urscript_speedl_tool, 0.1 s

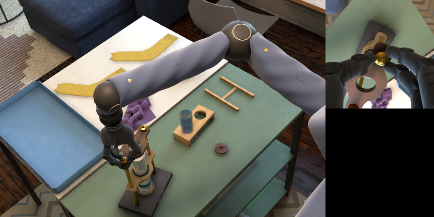R -278 1241 916, 0 100 0, -100 0 2, 14, tips 0 -18 176, 15 19 178, -15 17 178. Camera 1576, -8 73 67, 99 11 0

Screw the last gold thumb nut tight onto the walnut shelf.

speedl(in_tool([0.002, 0.000, -0.004, -0.02, -0.01, 0.69]), a=5)
rq_move(254)
set_thumb([0.000, 0.000, 0.000])
set_index([0.000, 0.000, 0.000])
set_middle([0.000, 0.000, 0.000])
